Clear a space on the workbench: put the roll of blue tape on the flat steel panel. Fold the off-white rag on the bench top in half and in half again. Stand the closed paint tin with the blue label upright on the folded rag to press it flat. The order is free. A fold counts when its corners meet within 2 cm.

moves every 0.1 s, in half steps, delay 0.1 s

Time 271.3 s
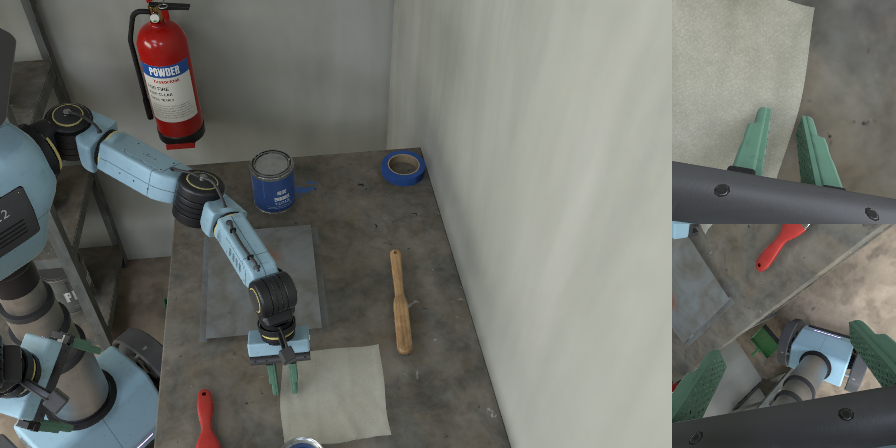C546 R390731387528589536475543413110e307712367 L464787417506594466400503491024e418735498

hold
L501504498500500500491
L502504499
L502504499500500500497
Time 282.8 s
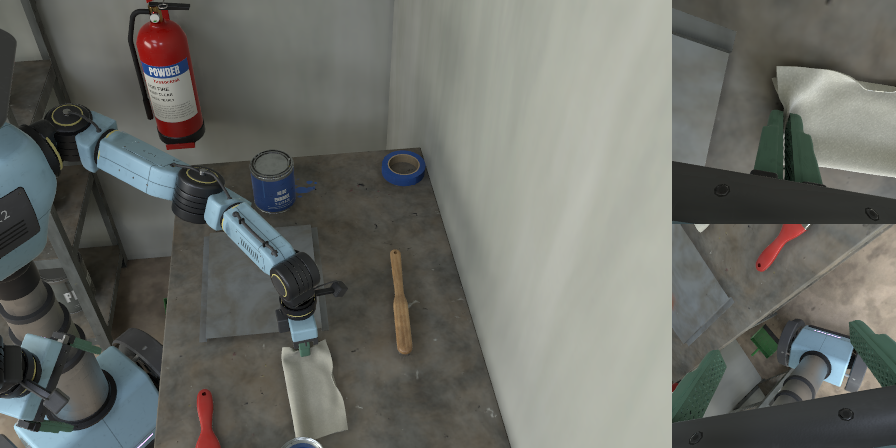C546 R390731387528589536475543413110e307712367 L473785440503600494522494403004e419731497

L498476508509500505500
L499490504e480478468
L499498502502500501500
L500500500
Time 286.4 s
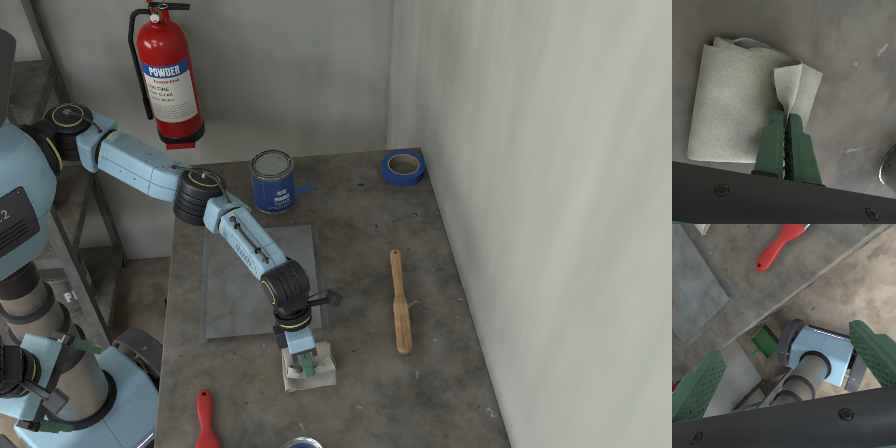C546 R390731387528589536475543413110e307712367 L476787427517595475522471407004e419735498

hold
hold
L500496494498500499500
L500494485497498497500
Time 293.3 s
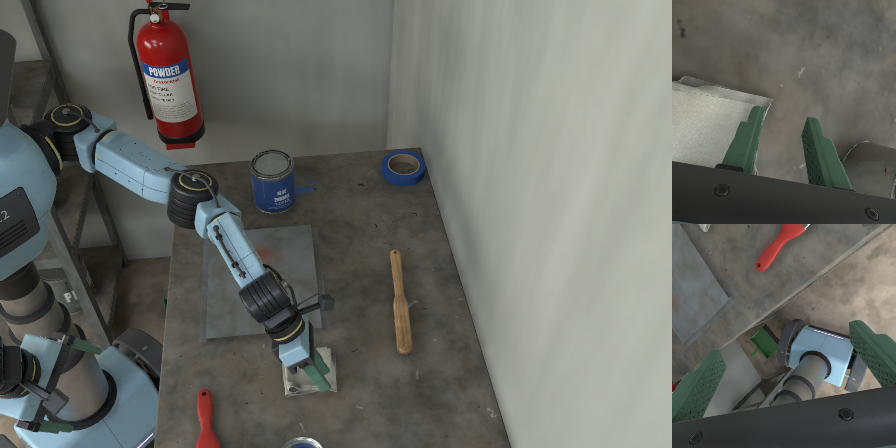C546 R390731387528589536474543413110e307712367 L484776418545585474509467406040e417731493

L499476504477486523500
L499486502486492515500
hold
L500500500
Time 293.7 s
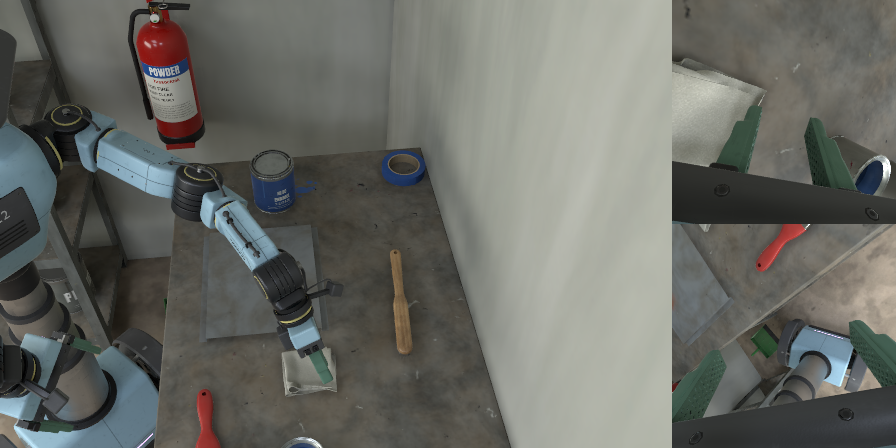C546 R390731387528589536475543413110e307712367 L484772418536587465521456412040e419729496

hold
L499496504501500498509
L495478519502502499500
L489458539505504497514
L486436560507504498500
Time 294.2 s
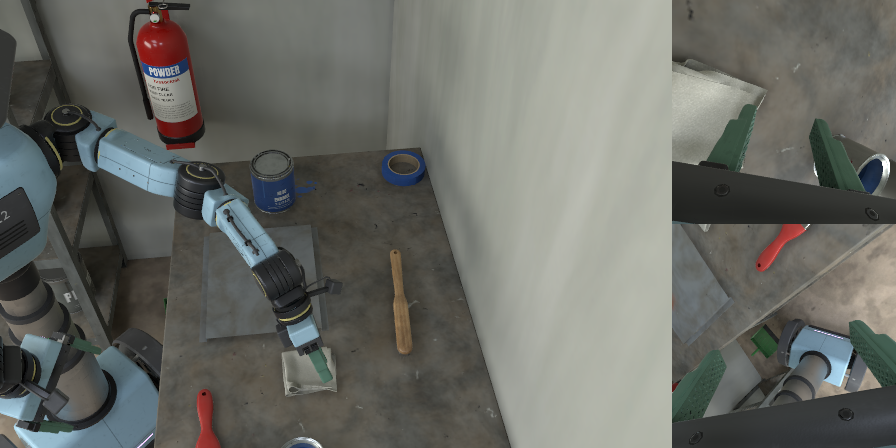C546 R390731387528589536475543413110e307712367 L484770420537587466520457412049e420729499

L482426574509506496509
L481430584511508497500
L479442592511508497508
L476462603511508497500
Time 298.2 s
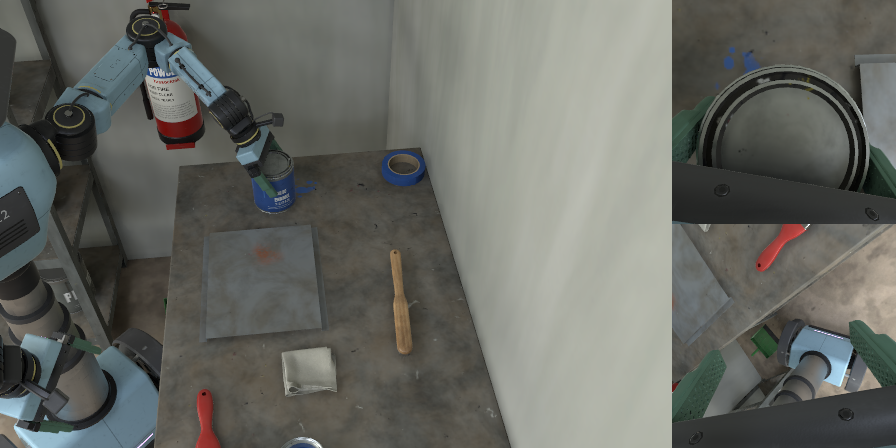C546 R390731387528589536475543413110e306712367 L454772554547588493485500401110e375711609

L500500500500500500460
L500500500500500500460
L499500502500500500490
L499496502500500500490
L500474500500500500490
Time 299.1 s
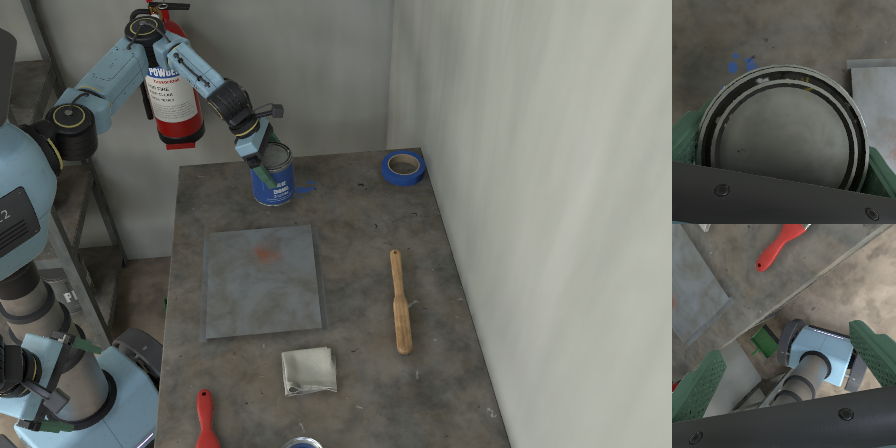C546 R391731387528589536475543413110e306712367 L454764554546589493485500401102e375711609

Le498498501
hold
hold
L498492499
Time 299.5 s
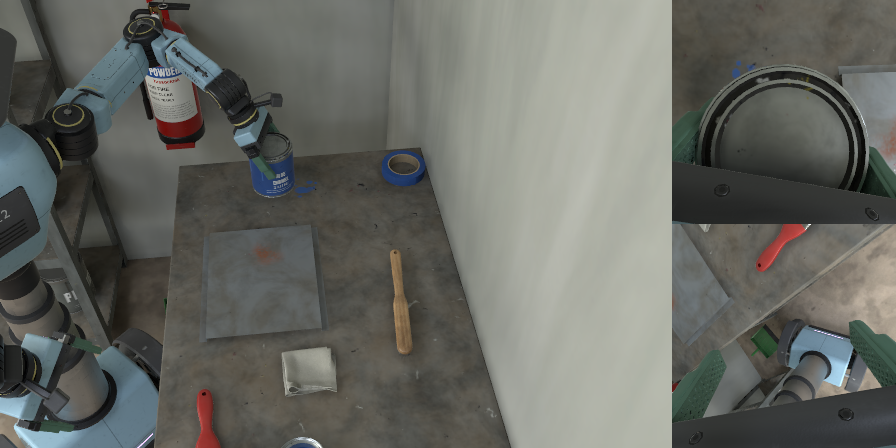C546 R391731387528589536475543413110e306712367 L454759554546588493485500401102e374711610

hold
L500492484
L506490454
L515488423
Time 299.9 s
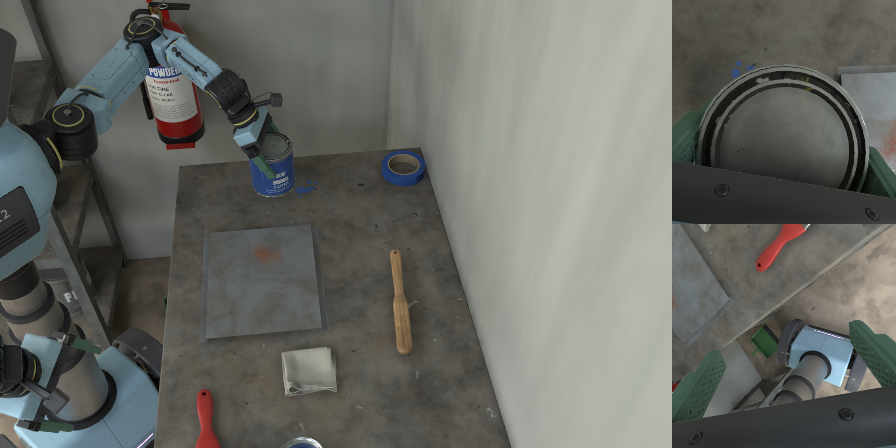C546 R390731387528589536475543413110e306712367 L454758553546588493485500401102e375711609

L521486402
L523486392
L522490390
L520494389
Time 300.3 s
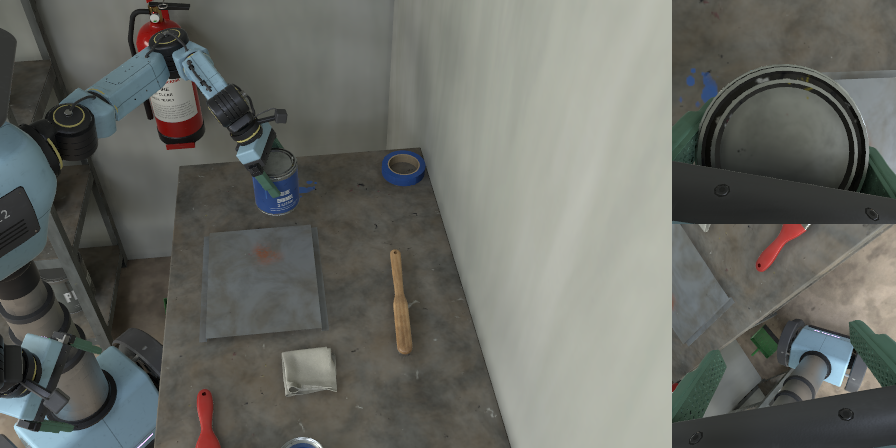C546 R391731387528589536474543413110e306712367 L459756531546588493485500401102e399717597

L520496389
L519494391
L518492389
L518492391e560518402
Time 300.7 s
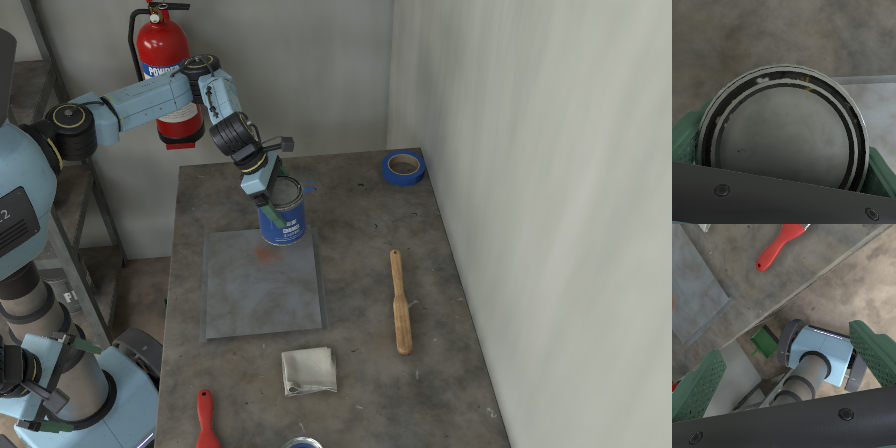C546 R391731387528589536474543413110e306712367 L463756510546588493485500401102e412722582

L522496390e553508396
L523498392
L521500394
L521494394
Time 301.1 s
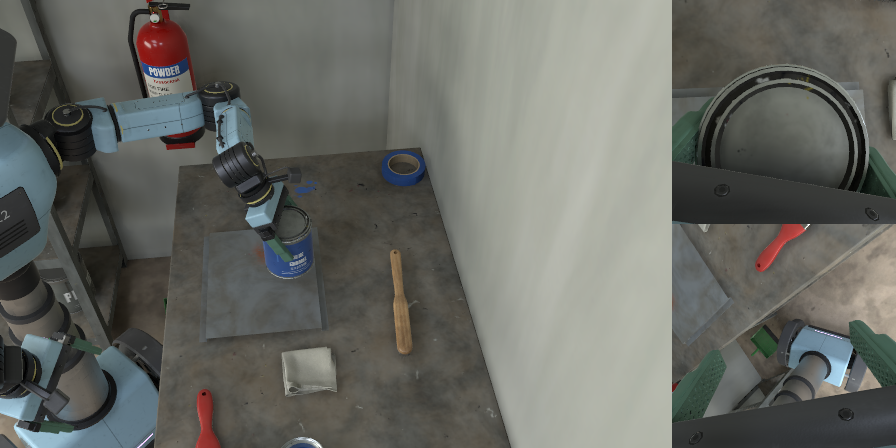C546 R391732387528589536474543413110e306712367 L468757486546588493485500401102e424725560

L519490391
L520486389
L524490390
L525494393
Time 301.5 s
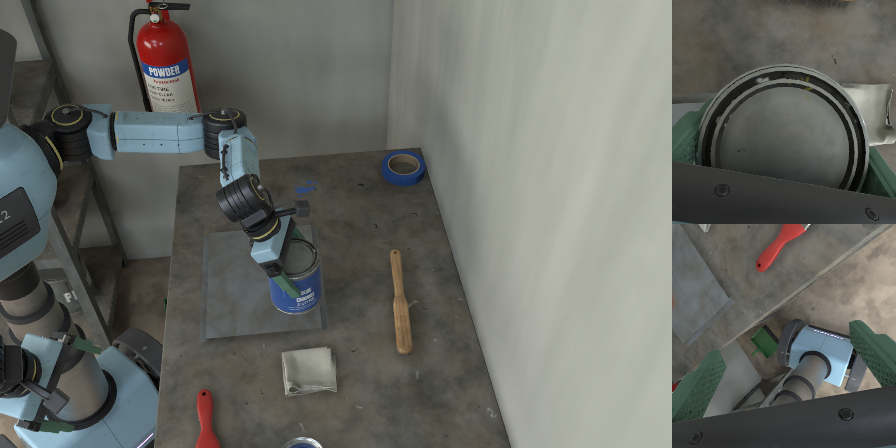C546 R391731387528589536474543413110e306712367 L473756463546588493485500401102e428726536

L523496394e486480391
L521502394
L521506394
L516520413
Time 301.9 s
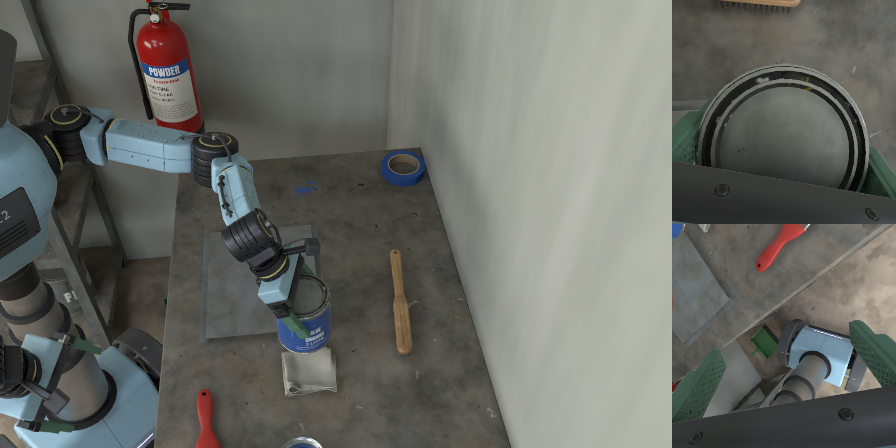C546 R391731387528589536474543413110e306712367 L478757440546588493485500401102e425723512

L509536444
L505542474
L504534493
L502522499
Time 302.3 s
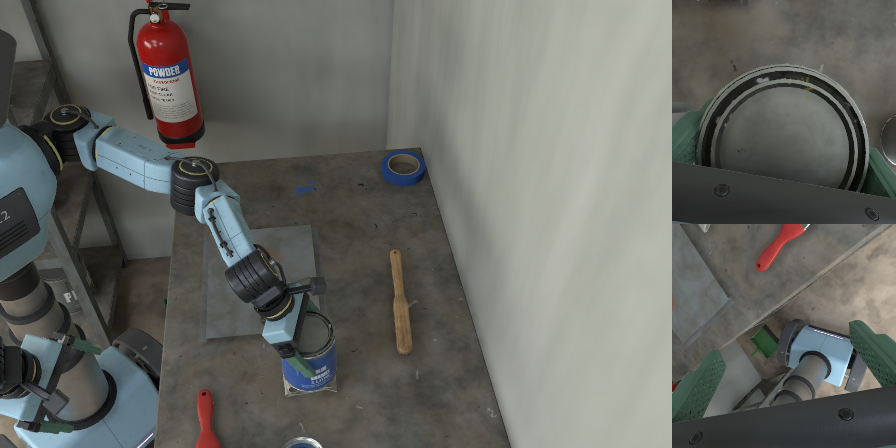C546 R391731387528589536474543413110e306712367 L480765426546588493485500401102e418724495

L502520501
L500514500
hold
hold
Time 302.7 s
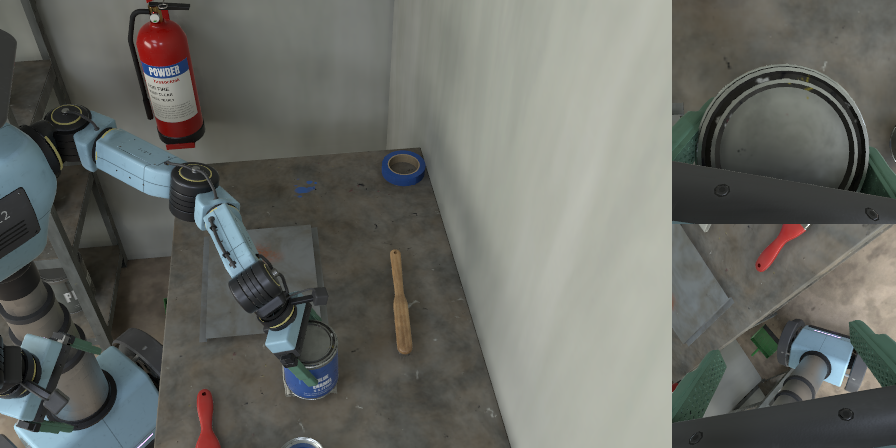C546 R391731387528589536474543413110e306712367 L481770426547588493485500401102e418727494

hold
hold
L499500502500500500514
hold
hold
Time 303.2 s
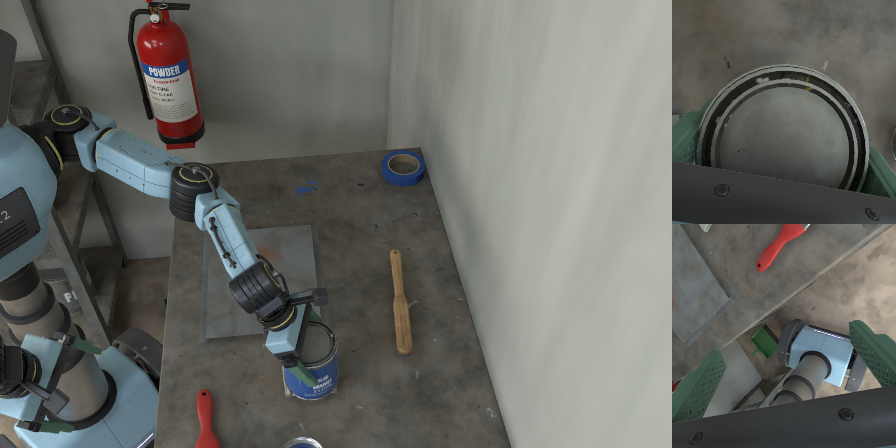C546 R391731387528589536475543413110e306712367 L481771426547588493485500401102e418727494

hold
hold
hold
hold
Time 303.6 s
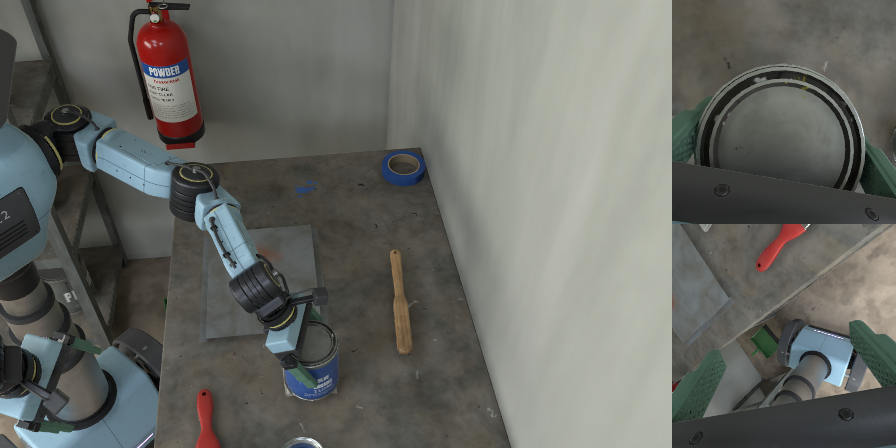C546 R390731387528589536475543413110e306712367 L481770426547588493485500401110e418727495

hold
L498488499
L492464498
L488440497
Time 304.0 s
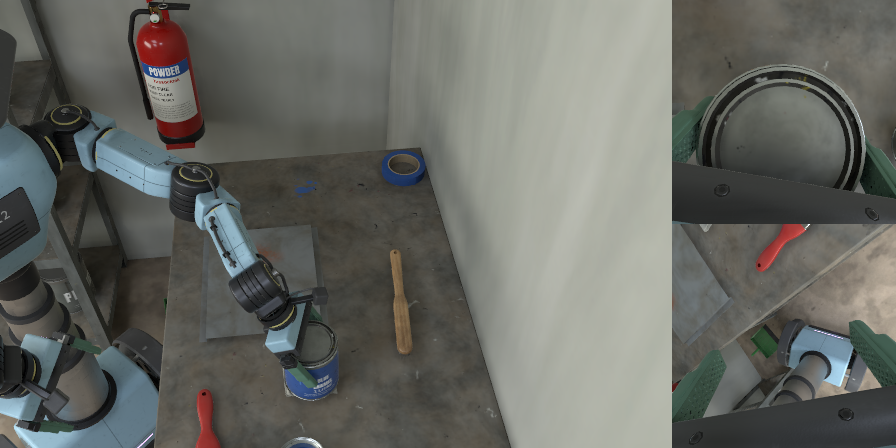C546 R390731387528589536475543413110e306712367 L481770426547588493485500401110e418727495

L488426499
L489426501
L491432502e500458500
L493450502
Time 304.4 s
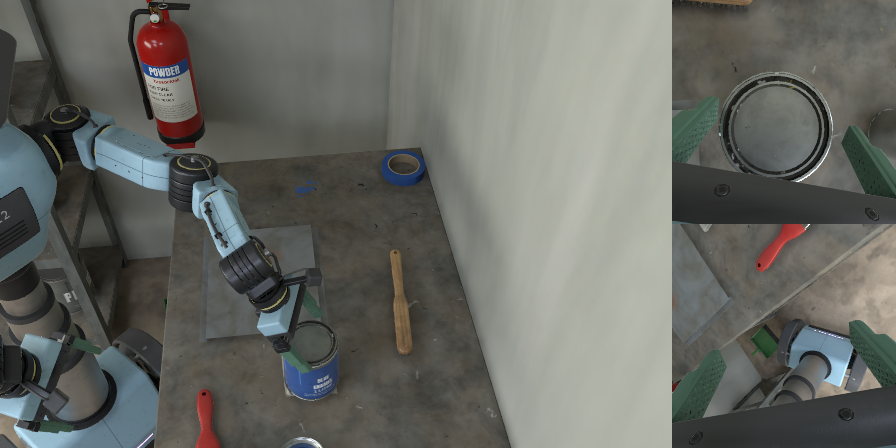C546 R390731387528589536475543413110e306712367 L478755426547588493485500401110e419720495

L497476503
hold
hold
hold
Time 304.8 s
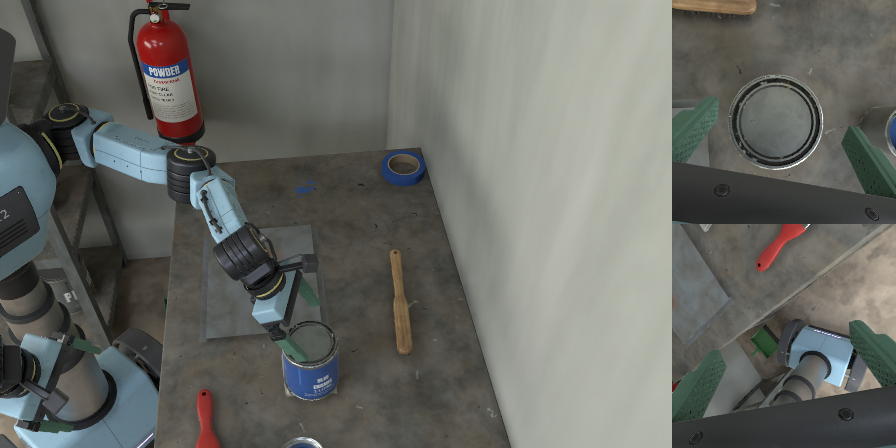C546 R390731387528589536475543413110e306712367 L477749426547588493485500401110e419716495

L508498525501500498493
L516496554499500496486
L526498586499500496500
L529500599499500496493
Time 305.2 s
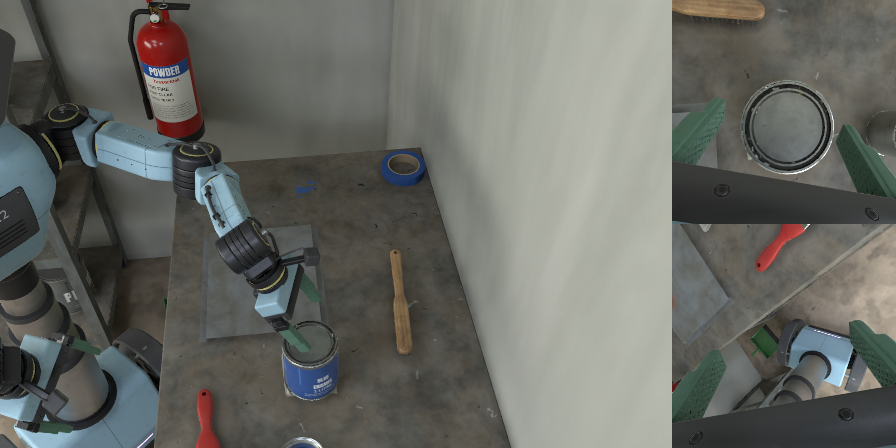C546 R390731387528589536475543413110e306712367 L479748431548587493485500401096e422717501

L532502602498500493500
L535506601500500494493
L542508605500500494500e513506597
L544510605500500494494
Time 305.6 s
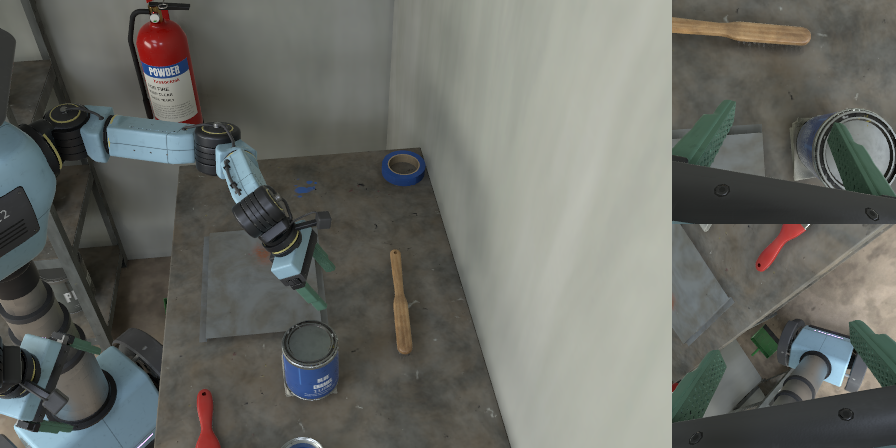C546 R390731387528589536475543413110e306712367 L486749453552585492485500401082e428722523

L542514605500498494500
L538518602500500494493
L536522603498500493500
L536522603498500493493
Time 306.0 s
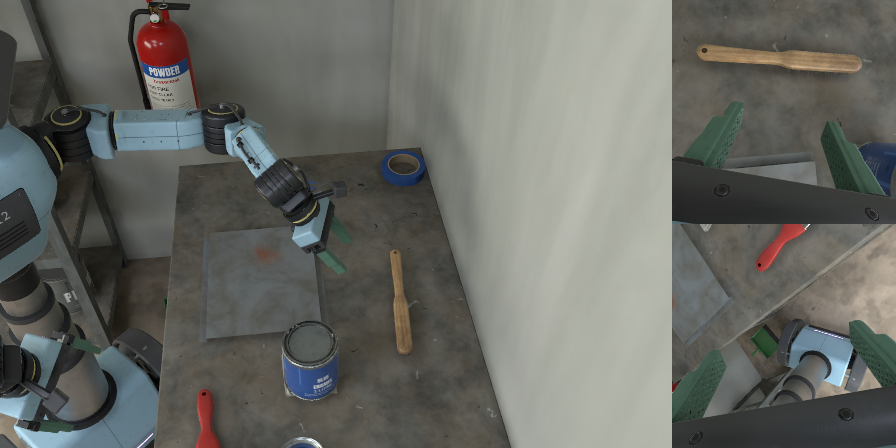C546 R390731387528589536475543413110e306712367 L495752475556582492485500401069e428724543

L534522603500500494500e481502578
L533522600500500494493
L533520600500500494500
L532522602500500494493
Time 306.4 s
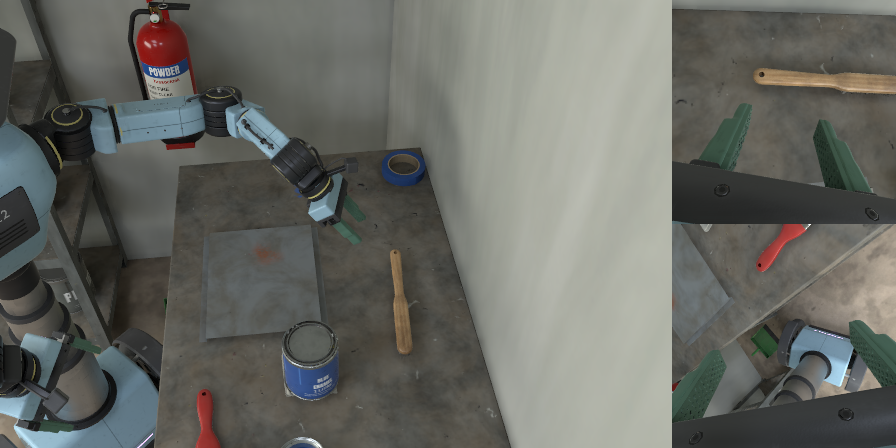C546 R390731387528589536475543413110e306711367 L502756497560579491485500401055e424725561

L530520602498500493500
L530520602498500493500
L532520602500500492500
L534524603500500492500
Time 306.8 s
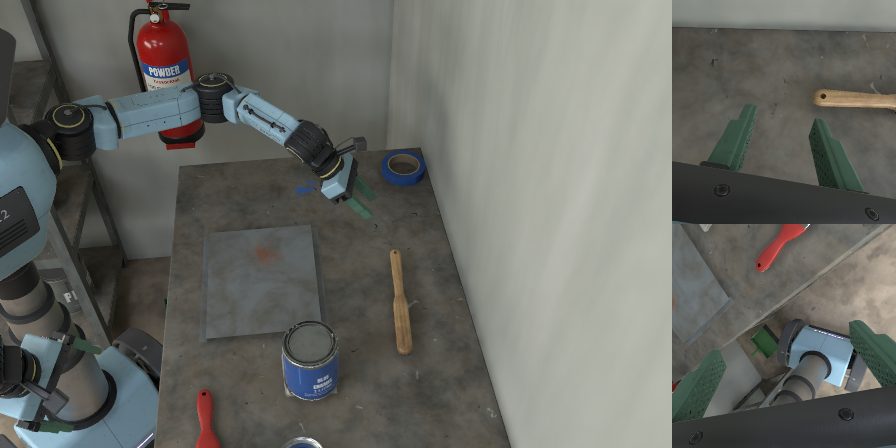C546 R390731387528589536475543413110e306712367 L509761519564576490485500401048e418726574

L534524603498500493500
L533522600498498493500
L533522598500498494500
L533526598500500494500
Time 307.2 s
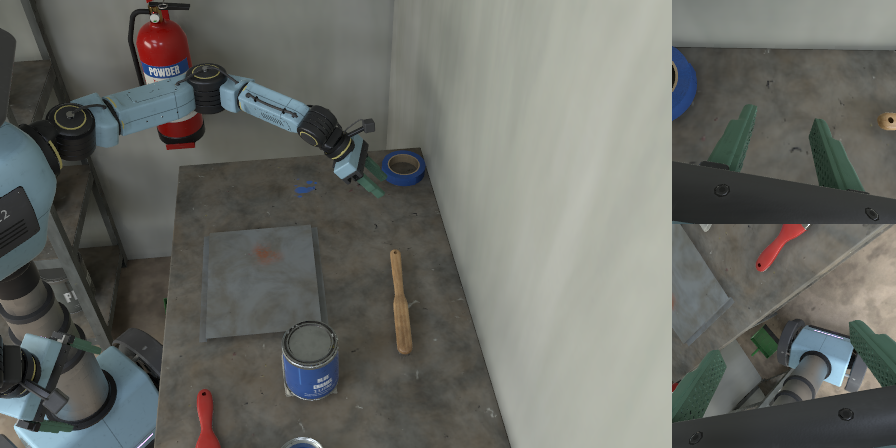C546 R390731387528589536475543413110e306712367 L516766541568572489485500401048e413725582

L536530597498500491500
L535534592500500492500
L529532574500500494500
L521528558499500496500
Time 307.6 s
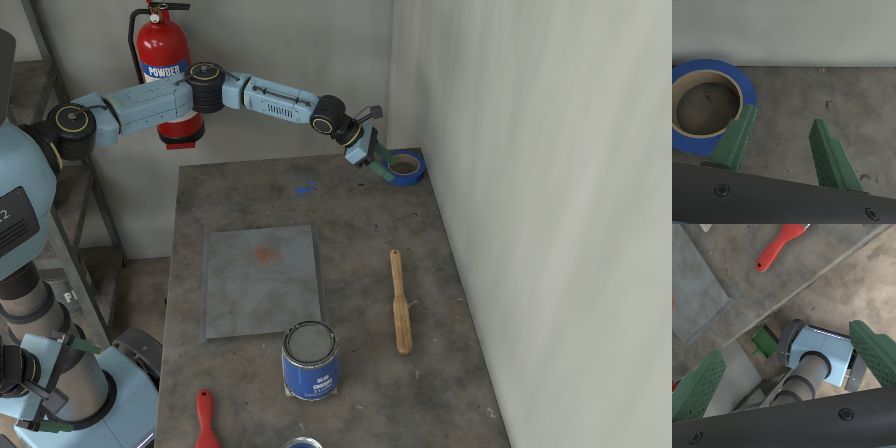C546 R390731387528589536475543413110e306712367 L524772562572568489485500401048e411727583

L511516534
hold
L500500500
hold
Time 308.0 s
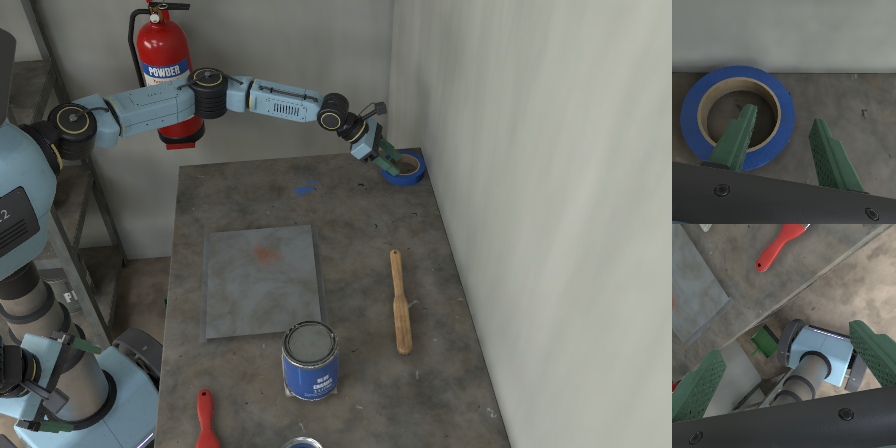C546 R390731387528589536475543413110e306712367 L527776570573567488485500401048e412729581

hold
hold
L508514500
L517530498
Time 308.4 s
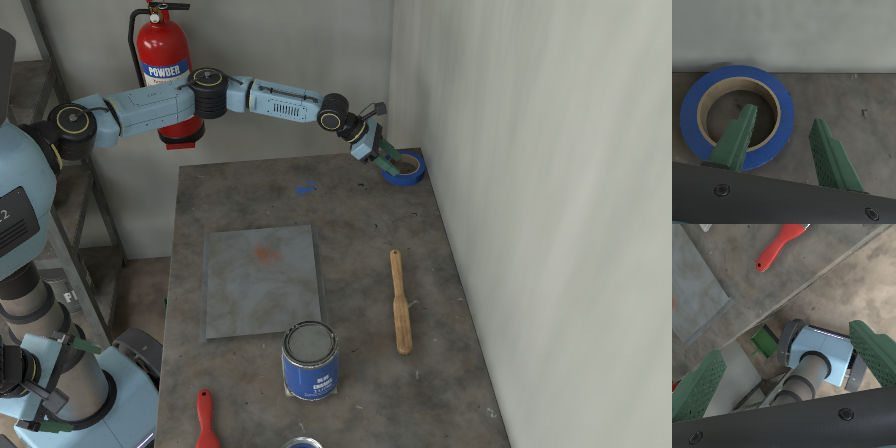C546 R390731387528589536475543413110e306712367 L527776570573567489485500401048e412729581

L518536497
L515532498
L511530499e516512471
L509530498
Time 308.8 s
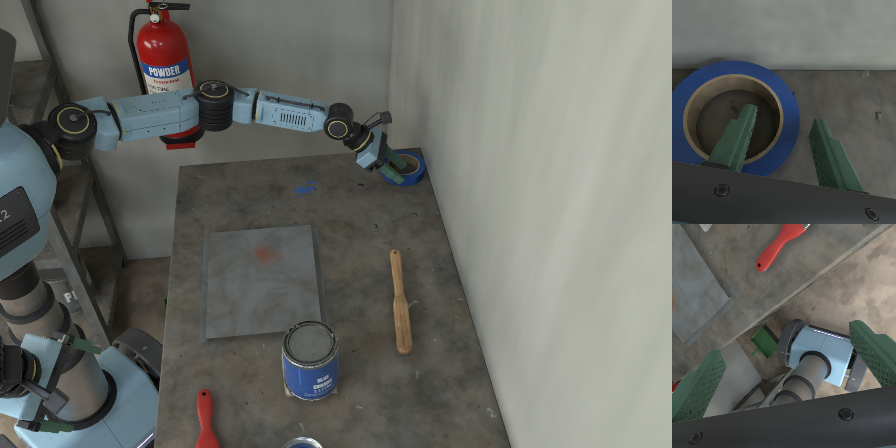C546 R390731387528589536475543413110e306712367 L530783569573567489485500401048e416733575

L506518500
hold
L499500502
L499500502500500500460
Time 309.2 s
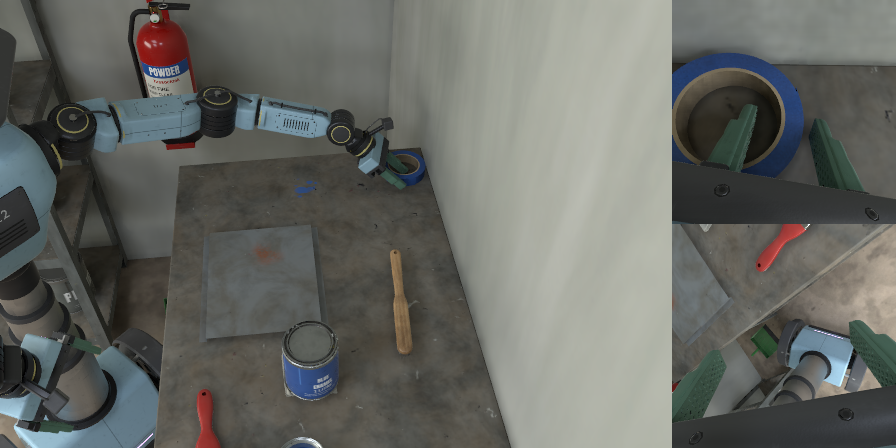C546 R390731387528589536475543413110e306712367 L531787569573567489485500401048e418735571

L500500500500500500460
L500500500500500500460
L500500500500500500472
hold
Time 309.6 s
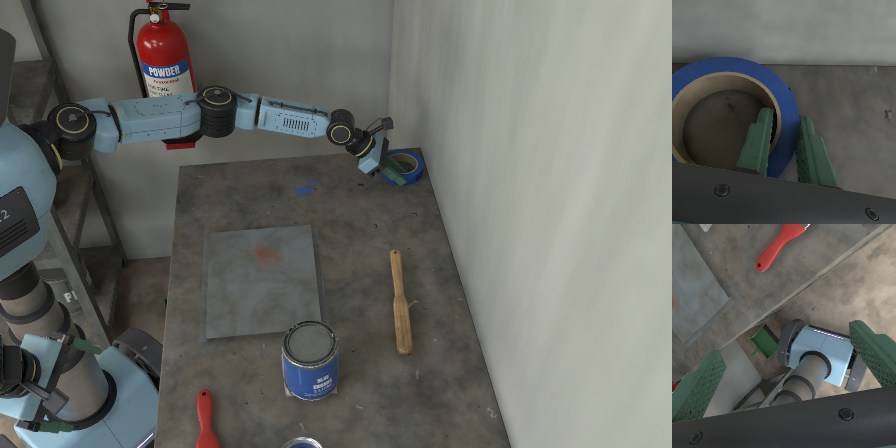C546 R390731387528589536475543413110e306712367 L531787569573567489485500401021e418735571

hold
L500496500
L493478502
L486458506
L481446507
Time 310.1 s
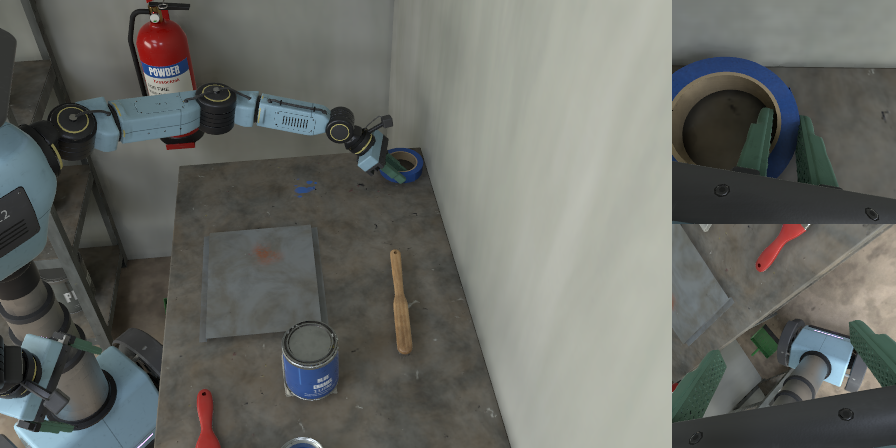C546 R391731387528589536475543413110e306712367 L530782570573567489485500401021e416732575

L482450503
L490470499
L498488499
hold
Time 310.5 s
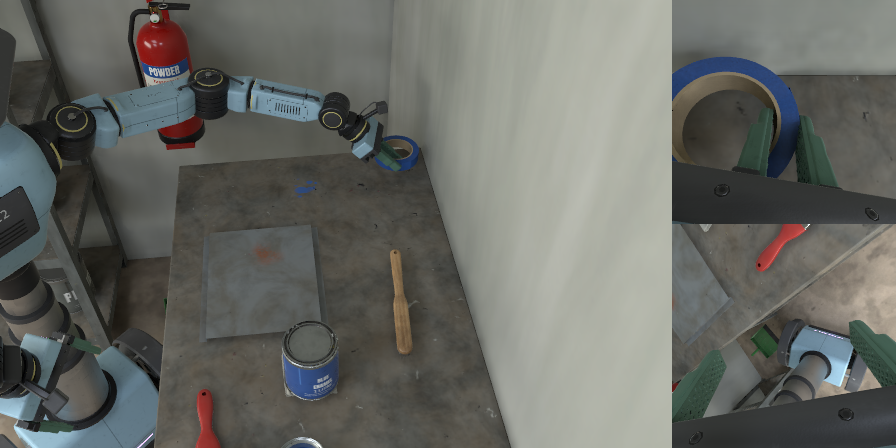C546 R390731387528589536475543413110e306712367 L527775570573567489485500401021e413728580

L500500500
hold
L497500497
L486498484
